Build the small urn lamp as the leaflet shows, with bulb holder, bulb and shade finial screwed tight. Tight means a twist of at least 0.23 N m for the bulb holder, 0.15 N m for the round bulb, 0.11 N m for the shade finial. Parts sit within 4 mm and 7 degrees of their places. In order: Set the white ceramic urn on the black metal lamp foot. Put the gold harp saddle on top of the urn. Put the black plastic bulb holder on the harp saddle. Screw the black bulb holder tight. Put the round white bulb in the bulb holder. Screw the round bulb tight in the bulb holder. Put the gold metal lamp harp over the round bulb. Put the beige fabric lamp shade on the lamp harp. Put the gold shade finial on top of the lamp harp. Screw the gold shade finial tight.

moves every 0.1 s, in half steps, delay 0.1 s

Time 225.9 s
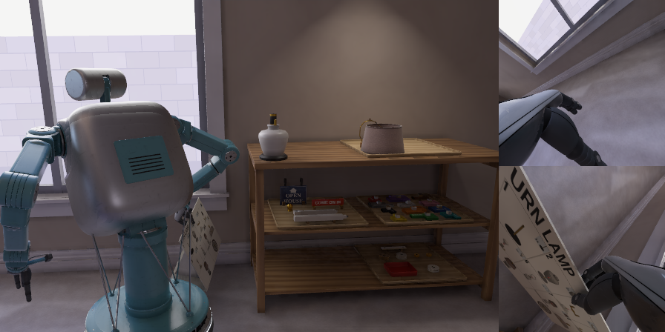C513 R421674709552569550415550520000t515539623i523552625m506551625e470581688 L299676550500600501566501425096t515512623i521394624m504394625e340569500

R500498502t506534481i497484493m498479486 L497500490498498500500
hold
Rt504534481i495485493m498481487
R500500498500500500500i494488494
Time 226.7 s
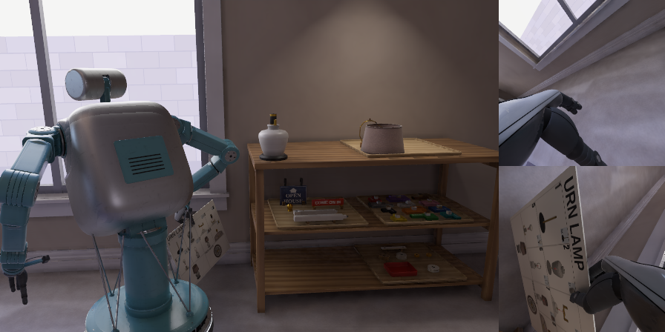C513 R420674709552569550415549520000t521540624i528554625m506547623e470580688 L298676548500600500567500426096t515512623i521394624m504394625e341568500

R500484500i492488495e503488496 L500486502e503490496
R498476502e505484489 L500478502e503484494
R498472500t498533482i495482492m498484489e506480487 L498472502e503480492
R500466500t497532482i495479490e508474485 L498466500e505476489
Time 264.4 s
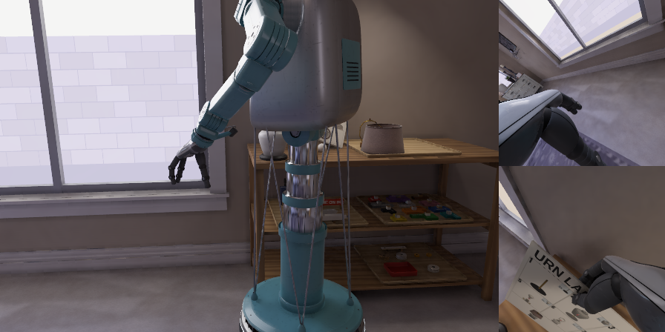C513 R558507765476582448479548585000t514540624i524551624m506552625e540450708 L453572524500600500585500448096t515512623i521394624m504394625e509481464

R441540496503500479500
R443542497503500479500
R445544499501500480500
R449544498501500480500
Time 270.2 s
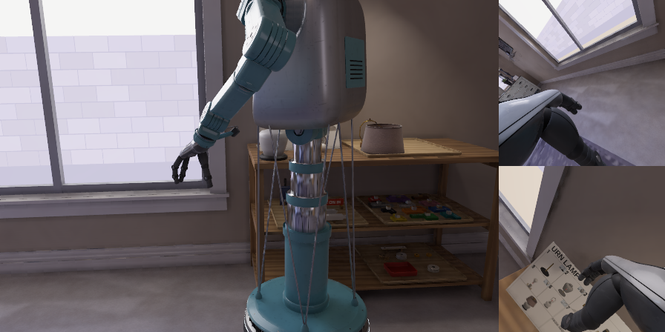C513 R556500742502599485480515597068t515505624i524588626m506588625e513449677 L457572531501600500582499443096t515512623i521394624m504394625e510481468

B453469442
B452468439
B454469441
B459472448
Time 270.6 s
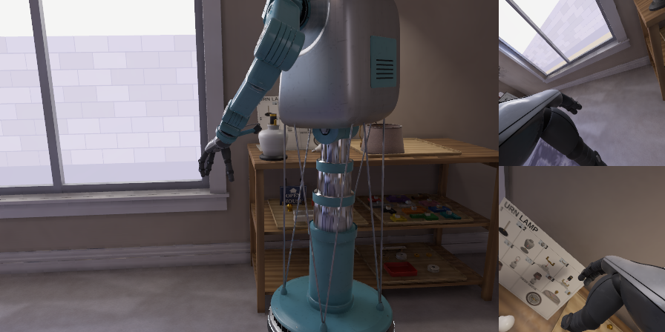C513 R610500737499599485498515599068t515505624i524588626m506588625e556449681 L476572547500600500570500429096t515512623i521394624m504394625e515481476

B468478459
B480486473
B492495488
hold
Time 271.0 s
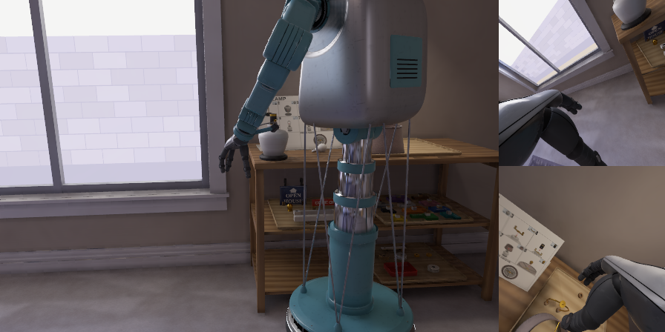C513 R637500731497599485507515599068t515505624i524588626m506588625e577449680 L485572553500600500564500423096t515512623i521394624m504394625e518481479

hold
hold
hold
hold
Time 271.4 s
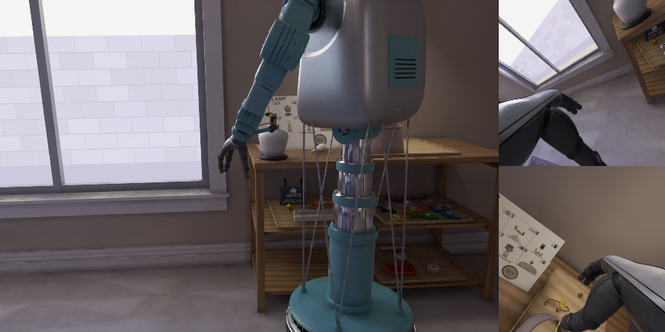C513 R635500731498599485507515599068t515505624i524588626m506588625e576449680 L484572553500600500564500423096t515512623i521394624m504394625e518481479

hold
hold
R500510500e500534502 L500510500e512516500
R500528500e501574506 L500526500e523536503
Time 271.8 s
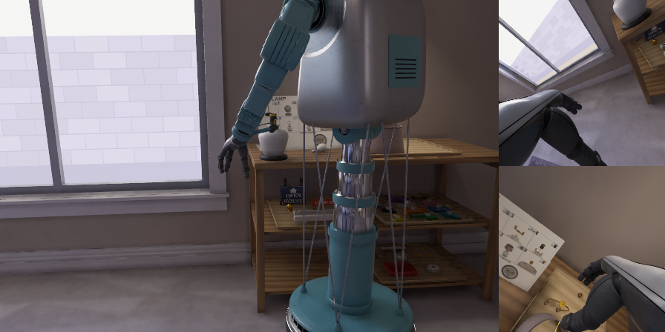C513 R635501731498599485507515599068t515505624i524588626m506588625e576452680 L485573553500600500564500423096t515512623i521394624m504394625e519482479

R500546502e501600508 L500542500e527550505
R500552502e503604508 L500552500e525556509
R500552500e505598507 L500552500e523556509
R500546500e507588509 L500546500e519550508
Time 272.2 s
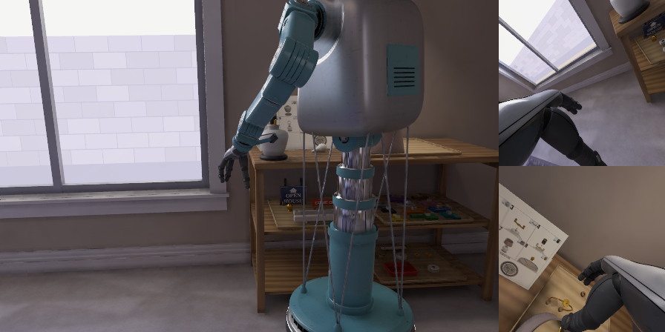C513 R635511731498599485507515599068t515505624i524588626m506588625e577473682 L485583553500600500564499423096t515512623i521394624m504394625e524493481

R500538500e507584511 L500538500e517544506
R500522500e511572511 L500524500e516532502
Re511546507 L500508500e512516500
Le506504501
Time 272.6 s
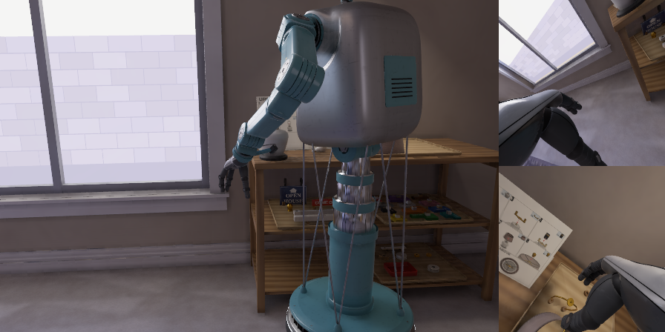C513 R635516731498599485507515599068t515505624i524588626m506588625e579487684 L485588553500600500564500423096t515512623i521394624m504394625e527500481

R502500498
hold
hold
hold
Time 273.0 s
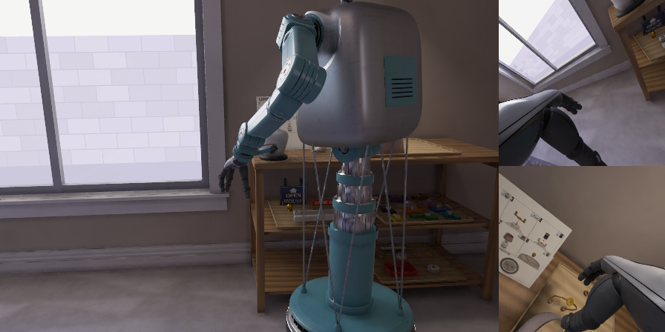C513 R635516731498599485507515599068t515505624i524588626m506588625e579487684 L485588553500600500564500423096t515512623i521394624m504394625e527500481

R502502500
R508504501502504500500e506512501
R518508500504510499500e512524502
R530512500506514499500e520534501
R540512499508518497500e528544500
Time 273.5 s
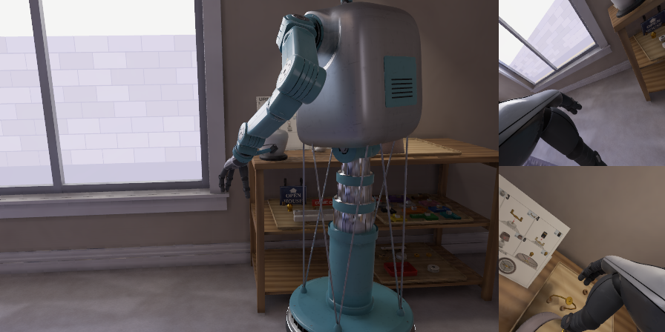C513 R638517731497599487511513598068t515505624i524588626m506588625e582492684 L485588553500600500564500423096t515512623i521394624m504394625e527500481

R550512498510522497500e536552499
R558512497514524496500e544562496
R568508497517526494500e554568493
R574500495521526493500e563574488
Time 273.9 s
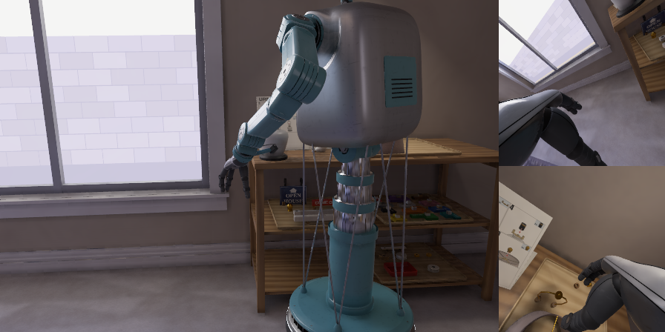C513 R649520731498600495527505596068t515505624i524588626m506588625e591504683 L485588553500600500564500423096t515512623i521394624m504394625e527500481

R574490493523524491500e572576481
R572480493525522491500e581576473
R567472491527518488500e589572468
R560462492529512488500e596566463
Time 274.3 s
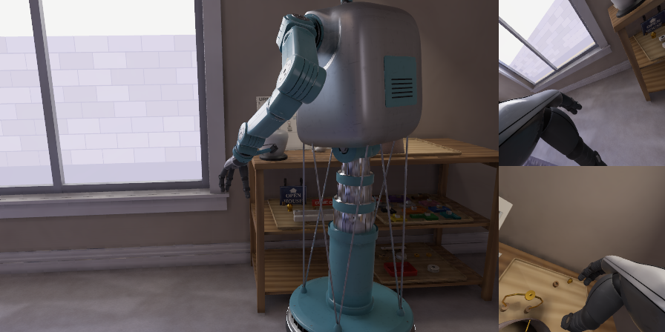C513 R665517730505599512543487589068t515505624i524588626m506588625e607520678 L485588553500600500564500423096t515512623i521394624m504394625e527500481

R544452494529504488500e603558456
R524446499529496488500e609548452
R501442506527488488500e610536449
R470442516525478489500e610522449
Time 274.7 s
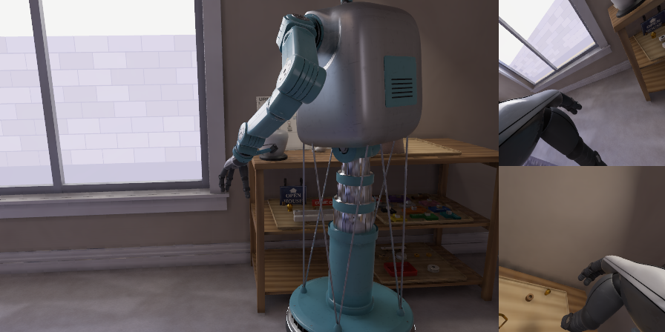C513 R673506730514594532542465584068t515505624i524588626m506588625e630530669 L485588553500600500564500423096t515512623i521394624m504394625e527500481

R435450527521464493500e609508452
R397468533514452498500e607496456
R364494528505444505500e602484461
R343524514492440515500e590476466
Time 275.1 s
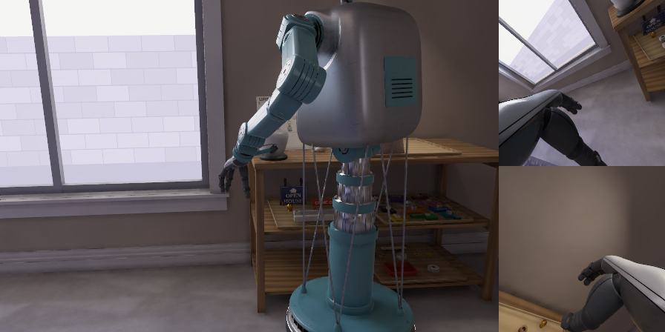C513 R656497736508588546516453587068t515505624i524588626m506588625e653529660 L485588553500600500564500423096t515512623i521394624m504394625e527500481

R340548492480440521500e579470472
R353566471471446524500e568468477
R371574452463456525500e556468483
R394574441459466523500e547468488
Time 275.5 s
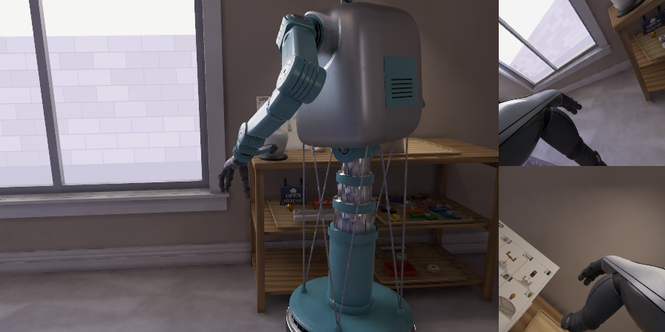C513 R623508732479594528486468594068t515505624i524588626m506588625e668522655 L485588553500600500564500423096t515512623i521394624m504394625e527500481

R415568438460472519500e537472489
R438558443464480517500e529476492
R457544451469486512500e522480495
R471530465477492509500e514486498
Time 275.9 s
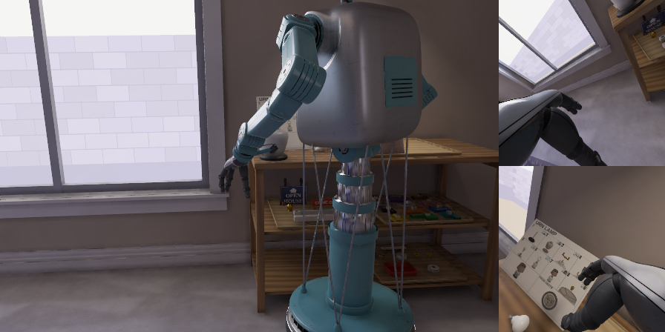C513 R606522719465594497472493596068t515505624i524588626m506588625e675517653 L485588553500600500564500423096t515512623i521394624m504394625e527500481

R485516480487496506500e508492499
R495506493
hold
R500500500500500500500
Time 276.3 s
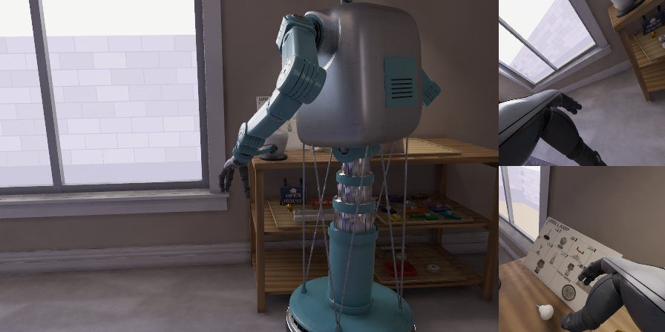C513 R603525714463592488469500595068t515505624i524588626m506588625e676516653 L485588553500600500564500423096t515512623i521394624m504394625e527500481

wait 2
R496510502
R493526505498500502500
R489548507497500506500
R487568510497502510500
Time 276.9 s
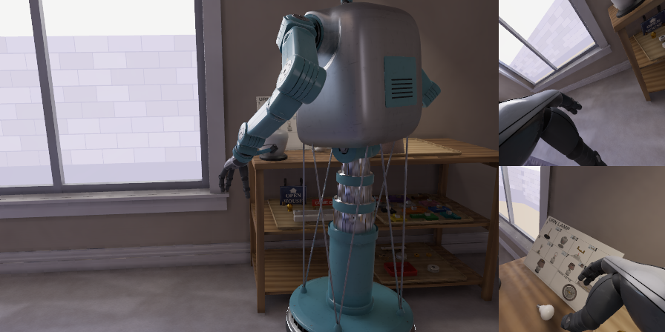C513 R602529715462591487469500595068t515505624i524588626m506588625e675518651 L485588553500600500564500423096t515512623i521394624m504394625e527500481

R483582510497502510500
R481588510497502510500
R479590513498502512500
R479592511498504512500
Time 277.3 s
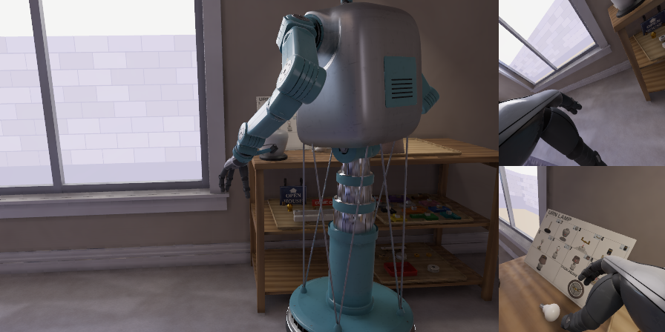C513 R598546717454588485470500595068t515505624i524588626m506588625e670525645 L485588553500600500564500423096t515512623i521394624m504394625e527500481

R479586507497504510500
R478580503499502506500
R478568499501500504500
R479556495500500502500
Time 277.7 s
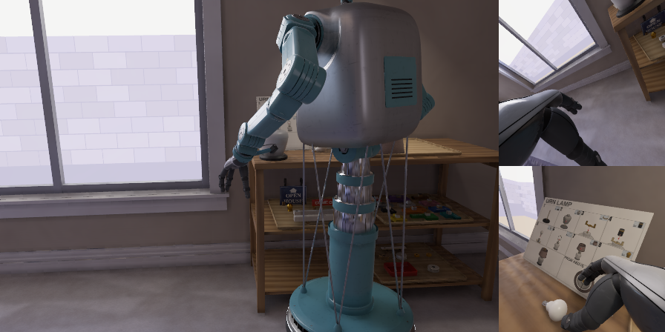C513 R593564718448584484471500596068t515505624i524588626m506588625e664530642 L485588553500600500564500423096t515512623i521394624m504394625e527500481

R485538494
R492524497
R496512499
R498506500
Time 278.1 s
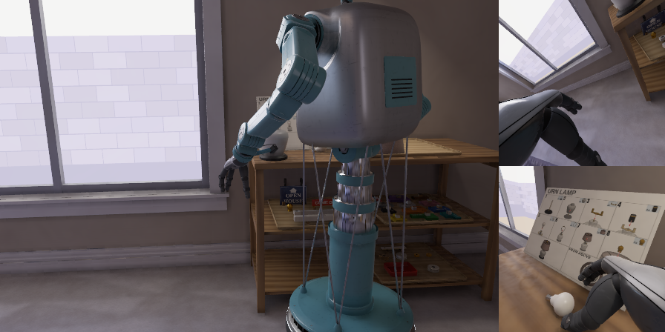C513 R591571718448584485471500596068t515505624i524588626m506588625e661532641 L485588553500600500564500423096t515512623i521394624m504394625e527500481

R498504502
hold
R500500500
hold
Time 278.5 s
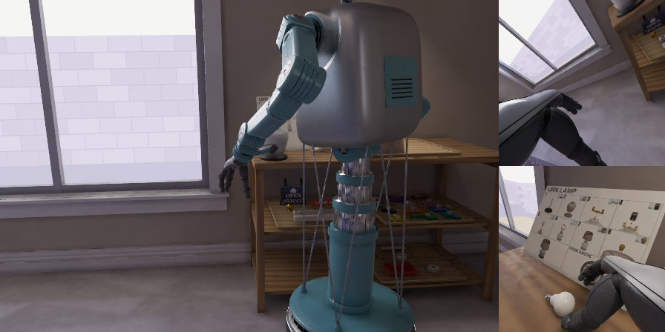C513 R590571718448584485471500596068t515505624i524588626m506588625e661532641 L485588553500600500564500423096t515512623i521394624m504394625e527500481

hold
R498506498500502500500t500501500m500499500
R493514495t500502500i500499500m500498500
R487522494500504500500t500504500i500500499
R483526494500506500500t501510500i500497500m500496500
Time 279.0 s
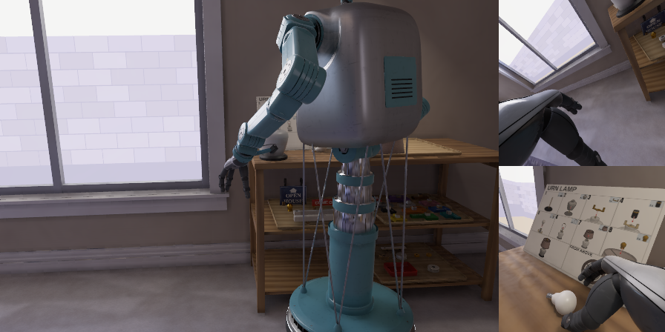C513 R589574717448584485473500596065t515507624i524587626m506587625e660533639 L485588553500600500564500423096t515512623i521394624m504394625e527500481

R481528494500506500500t500501500i500498500m500499500
R483528494500504500500
R485524496
R490518497
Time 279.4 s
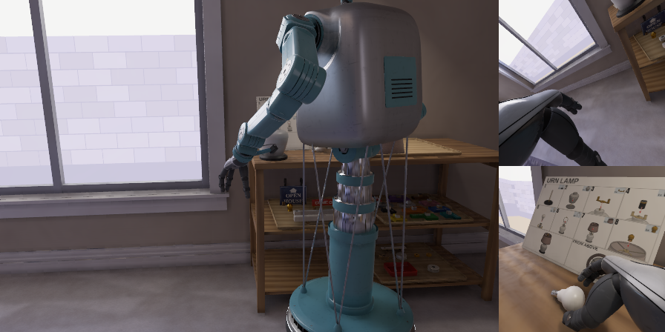C513 R585580716447584487476500597062t515509624i524585626m506586625e655535637 L485588553500600500564500423096t515512623i521394624m504394625e527500481

R494512499
R496506499
hold
hold
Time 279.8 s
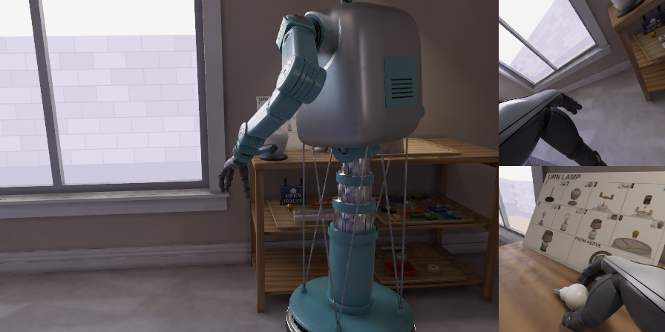C513 R584581716447584487476500597062t515508624i524585626m506586625e654536637 L485588553500600500564500423096t515512623i521394624m504394625e527500481

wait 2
R498502500t500503500i500498500m500497500
Rt500505500i500496500m500495500
Rt500505500i500496500m500495500
Rt500505500i500495500m500495500
Rt500504500i500495500m500495500
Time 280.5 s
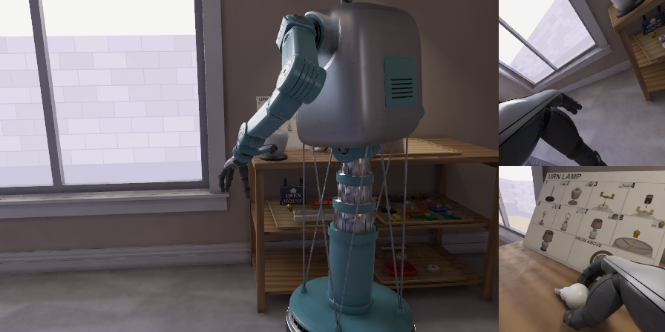C513 R584582716447584487476500597053t515513624i524582626m506581625e654536637 L485588553500600500564500423096t515512623i521394624m504394625e527500481

Rt500504500i500495500m500495500
Rt500504500i500495500m500495500
Rt500504500i500495500m500495500
Rt500504500i500494500m500495500
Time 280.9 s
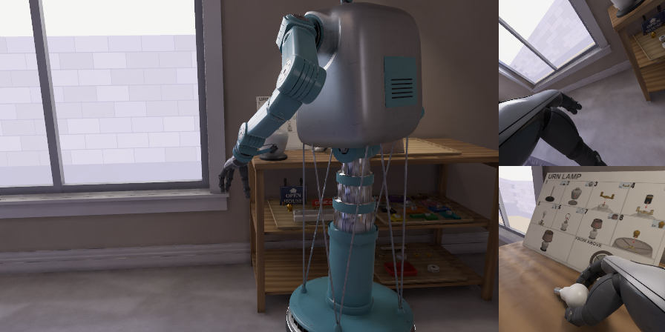C513 R584582716447584487476500597043t515518624i524575626m506575625e654536637 L485588553500600500564500423096t515512623i521394624m504394625e527500481

Rt500499500i500494500m501500500
Ri500494500m500501500
Rt500502500i500499500m500498500
Rt500508499i500499499m500496499
